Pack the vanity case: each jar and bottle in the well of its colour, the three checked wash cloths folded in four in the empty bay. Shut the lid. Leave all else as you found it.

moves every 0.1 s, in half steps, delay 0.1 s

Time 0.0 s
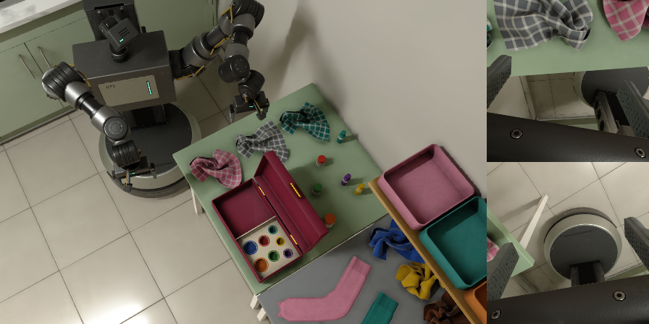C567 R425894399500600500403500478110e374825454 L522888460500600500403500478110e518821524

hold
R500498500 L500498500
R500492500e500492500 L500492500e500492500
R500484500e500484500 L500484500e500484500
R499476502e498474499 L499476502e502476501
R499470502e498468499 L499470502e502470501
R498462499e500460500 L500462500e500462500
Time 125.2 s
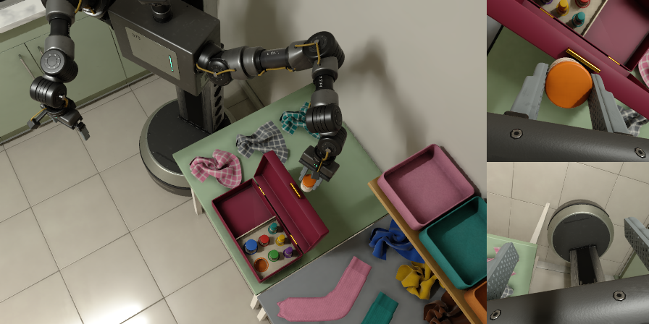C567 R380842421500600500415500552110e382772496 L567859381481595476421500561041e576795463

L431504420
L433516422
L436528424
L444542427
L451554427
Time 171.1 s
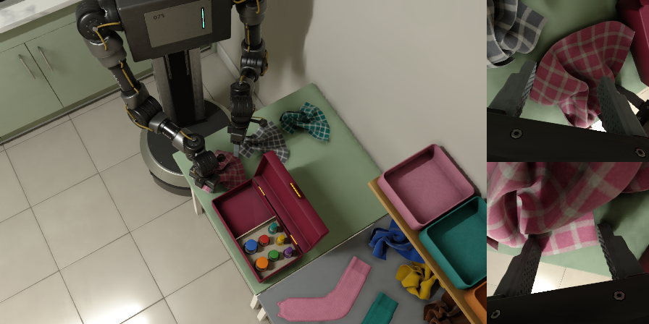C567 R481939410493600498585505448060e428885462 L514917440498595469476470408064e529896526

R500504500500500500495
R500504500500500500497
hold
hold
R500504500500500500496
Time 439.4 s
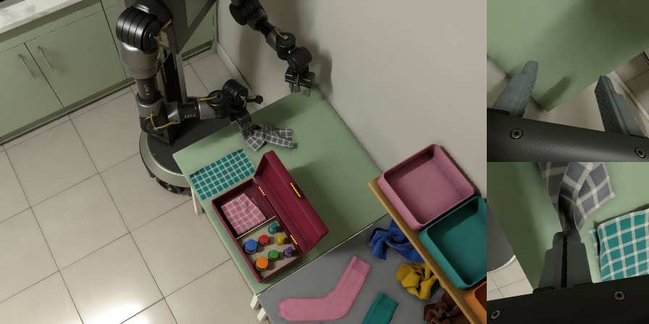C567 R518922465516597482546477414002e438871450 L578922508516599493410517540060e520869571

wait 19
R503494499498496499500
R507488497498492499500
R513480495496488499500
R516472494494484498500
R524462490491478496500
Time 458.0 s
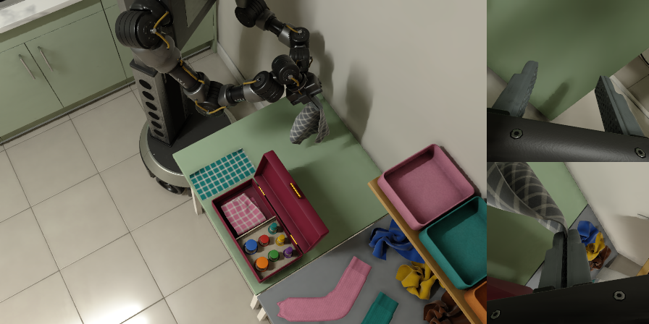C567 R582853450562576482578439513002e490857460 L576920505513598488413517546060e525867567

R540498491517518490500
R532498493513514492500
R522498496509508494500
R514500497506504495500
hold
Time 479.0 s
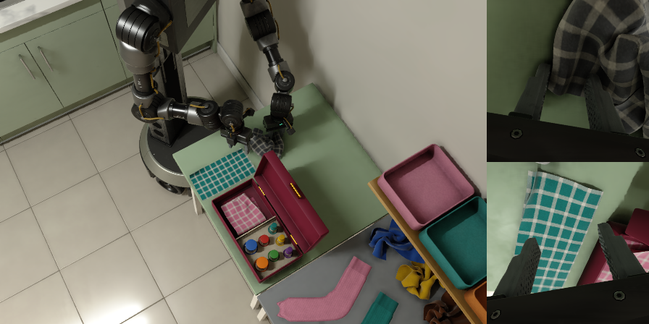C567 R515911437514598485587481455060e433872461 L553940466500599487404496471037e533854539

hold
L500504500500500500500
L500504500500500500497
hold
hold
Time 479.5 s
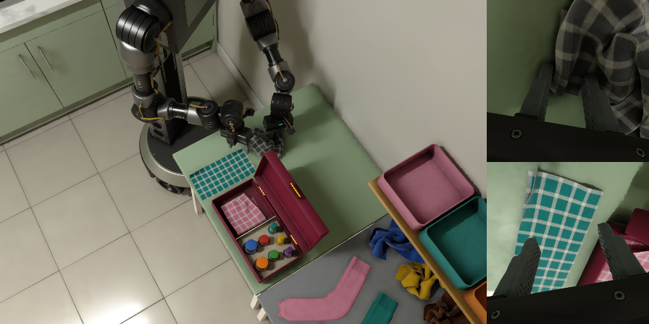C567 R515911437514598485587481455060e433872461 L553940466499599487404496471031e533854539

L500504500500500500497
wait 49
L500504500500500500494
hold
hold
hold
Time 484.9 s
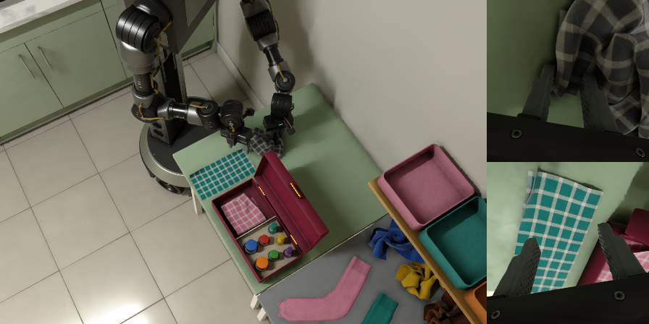C567 R515911437514598485587481455060e433872461 L553940466499599487404495471028e533854539

hold
L501504503500500500495
hold
L502504501501500498497
hold
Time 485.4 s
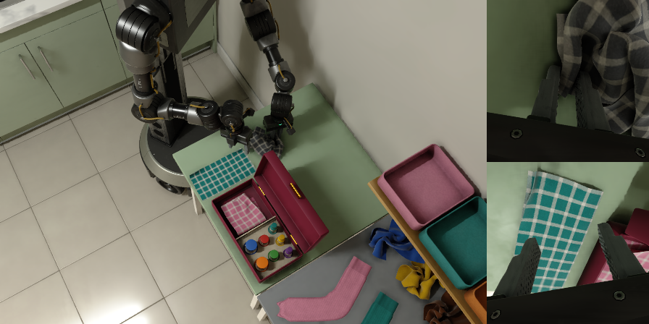C567 R515911437514598485587481455060e433872461 L553940466499599487404495472017e533854539

L501504503500500500496
hold
hold
hold
L501504503501500498495
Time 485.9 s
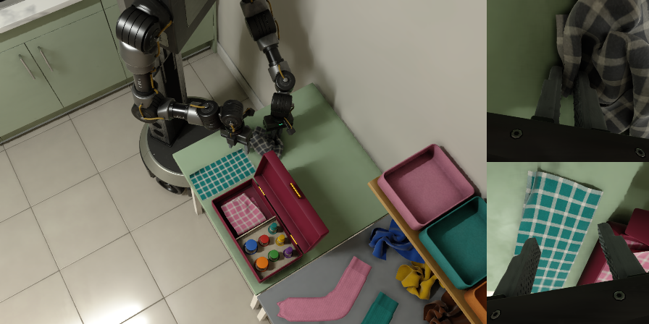C567 R515911437514598485587481455060e433872461 L553940466499599487404495472013e533854539

hold
L501504503500500500494
L501504503500500500494
L501504503500500500495
L501504503500500500495
L501506503500500500495
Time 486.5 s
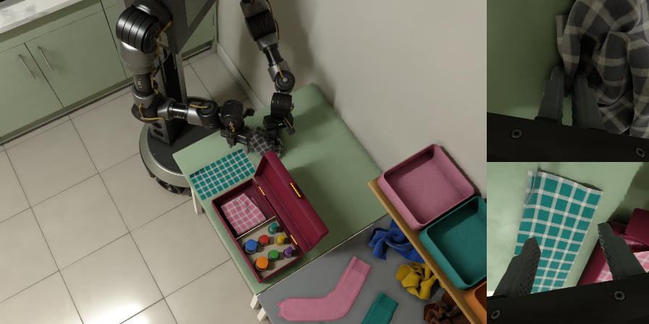C567 R515911437514598485587481455060e433872461 L553939466499599487404495472010e533854539

hold
hold
hold
L501504503
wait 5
L501500503
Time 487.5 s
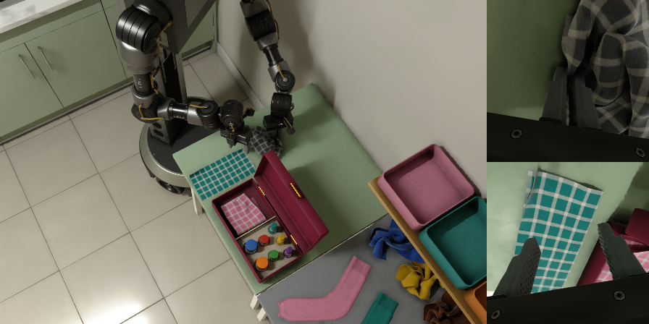C567 R515911437514598485587481455060e433872461 L553939466499599486404495472005e533854539

L501498503503500499500
L502494504
L504488508501504498490
L505486513502506497500e510504514
L506484519504508498500
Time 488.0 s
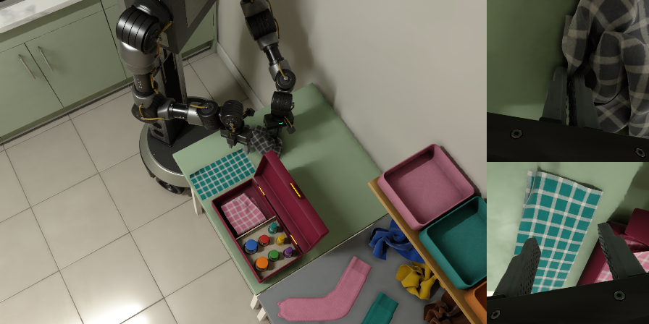C567 R515911437514598485587481455060e433872461 L553938467500599488404496473005e533855540

L510482524505510496500
L513484531505510496500
L512486535505512496500
L511490540504514498500
L512492542504516498500
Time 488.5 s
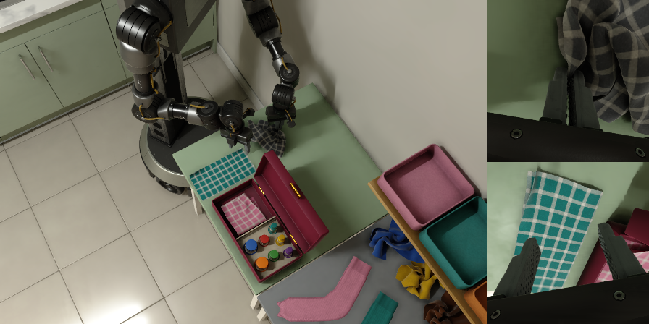C567 R515911437514598485587481455060e433872461 L556934475502600492402501482004e535857546

L511496547504516498500
L510496548504516498500
L511496547503516499500
L511498547501516498500
L513498548502516497500
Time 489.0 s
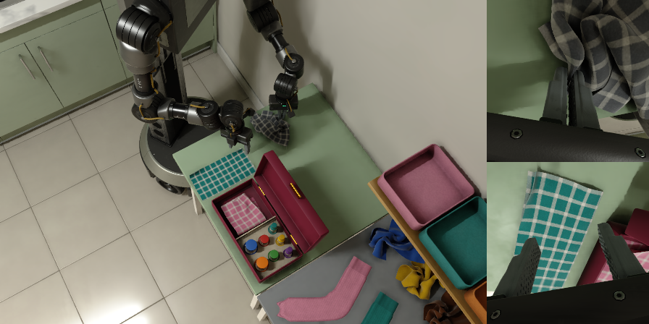C567 R515911437514598485587481455060e433872461 L559932486503600493400503497004e536860555

L511496547504516498500
L511496547504516498500
L511498544501516498500
L512498542501514498500
L510498538503512499500
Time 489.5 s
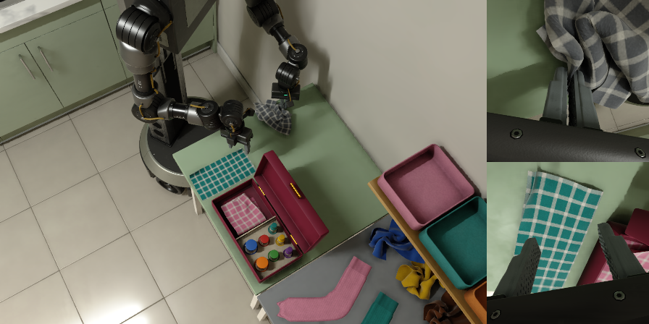C567 R515911437514598485587481455060e433872461 L562932497504600495401505510004e536863564

L507498532503510499500
L505498521501508498500
L504500512
hold
L501500503500502500500
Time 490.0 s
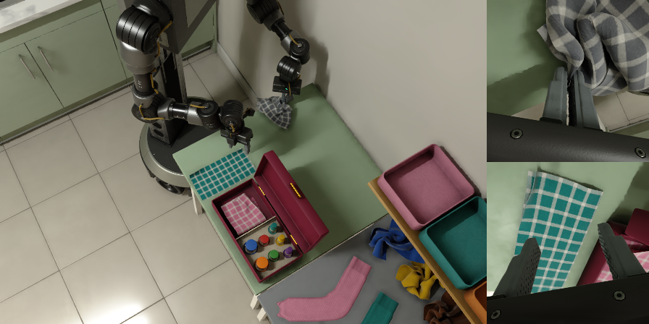C567 R515911437514598485587481455060e433872461 L564931504505600495402506518004e536863568

hold
hold
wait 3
Le492504497
Le472512495
Le456516496
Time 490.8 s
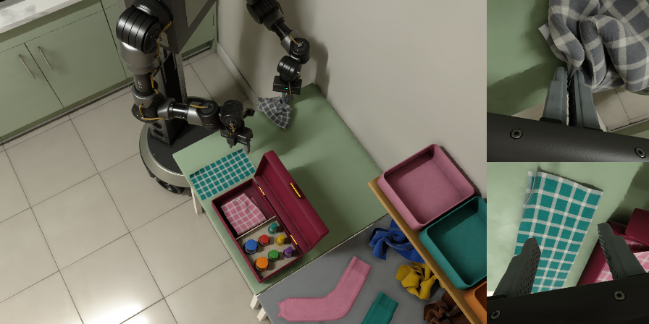C567 R515911437514598485587481455060e433872461 L564931504505600495402506518004e536864568

Le452516499
Le456514501
Le459514503
hold
Le486504503
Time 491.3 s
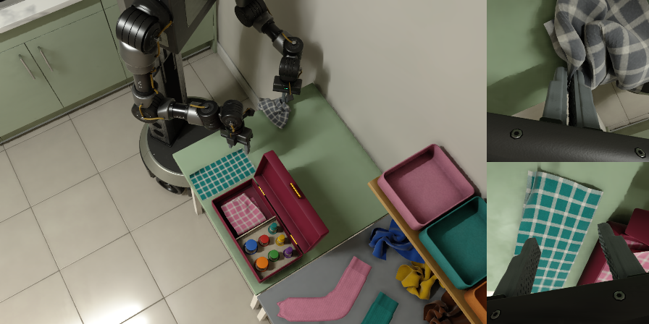C567 R515911437514598485587481455060e433872461 L564931505504600495402505518004e525868568

hold
hold
hold
hold
L499498497497500501500
L500498493494502501500
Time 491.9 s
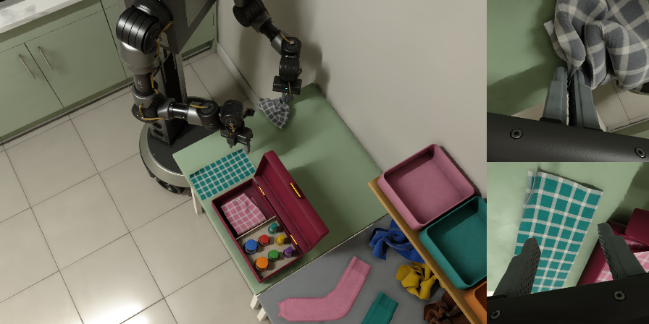C567 R515911437514598485587481455060e433872461 L564931504505600495402506518004e523868568

L500496486491504503500
L501494481487504505500
L503490475481504506500
L502490472478506507500
L502490472478506507500
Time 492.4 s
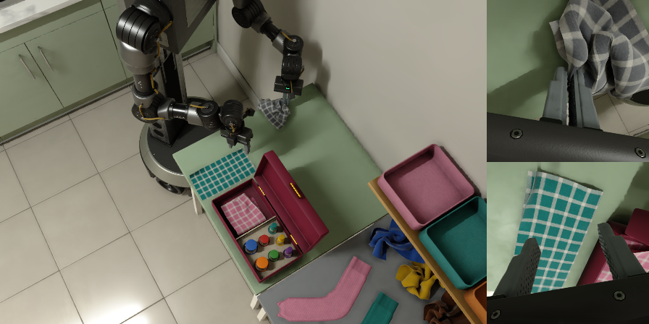C567 R515911437514598485587481455060e433872461 L564930500501599483402504521004e522868567

L502490477482504505500
L501494484488502504500
L500496490492502502500
hold
hold
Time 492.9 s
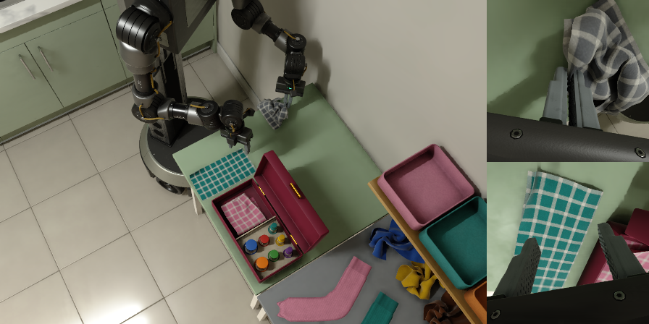C567 R515911437514598485587481455060e433872461 L564928495496596472403503523004e522868565

L500500500499500502500
hold
hold
hold
L499500497499500497500
L501498496496500495500
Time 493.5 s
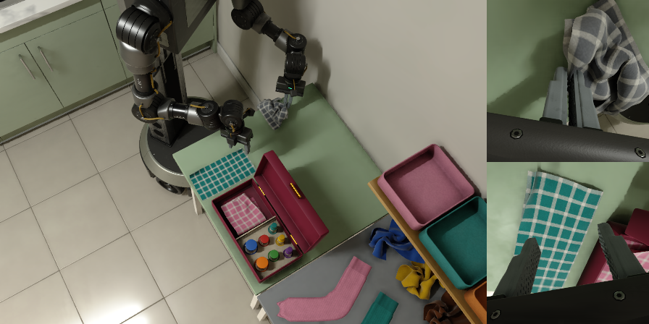C567 R515911437514598485587481455060e433872461 L564928495496596471403503523004e522868565

L501498491492500490500
L502496487489502488500
L501496481484502484500
L502494480480502479500
L499494477480502476500
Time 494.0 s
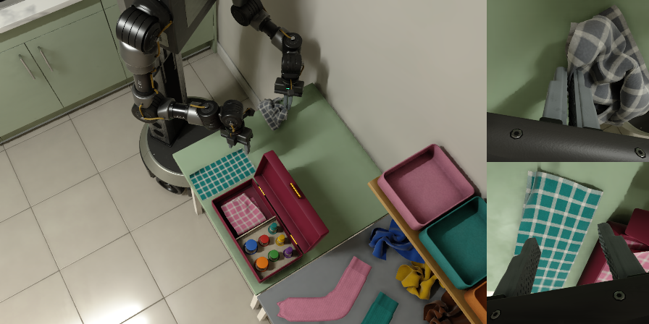C567 R515911437514598485587481455060e433872461 L565927492504593464404513523004e521869571

L500492476480504476500
L500492478480504479500
L501494484484504484500
L501496488489502488500
L500496493493502493500
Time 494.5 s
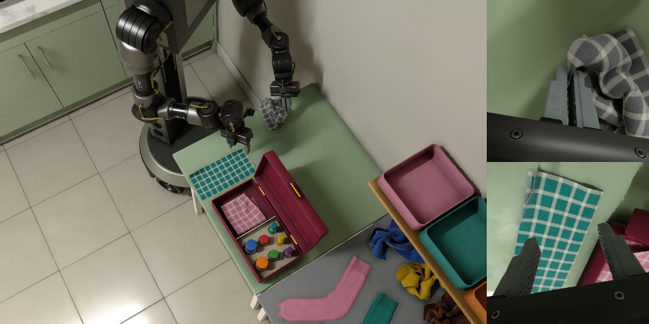C567 R515911437514598485587481455060e433872461 L565926487518584449408533522004e521870582

L499498497
L500500500498500499500
hold
L500500500
hold
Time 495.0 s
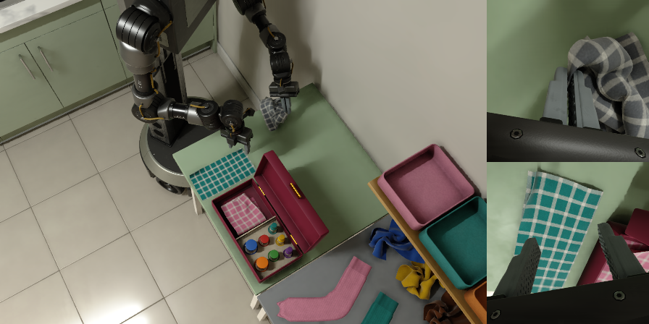C567 R515911437514598485587481455060e433872461 L565925486521582446410537522004e521870584

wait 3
L503502499
L504506498503498499500
L509510497
L512514496504498501500
L518520495506498502500
L519522494506498502514
